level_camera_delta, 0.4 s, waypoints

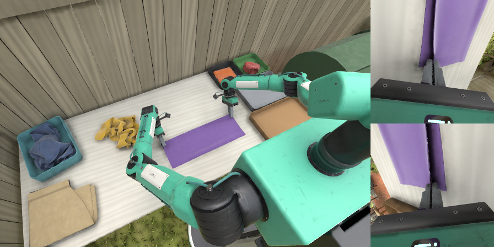R 316 1043 727, 19 82 -54, -36 57 74, 2. L -107 1045 517, 32 82 -48, 36 -57 -73, 2. Base. Camera 1067, 2 85 53, 100 -2 0

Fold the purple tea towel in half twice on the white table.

R501501501500500500499 L500501500500500500498 B500500500
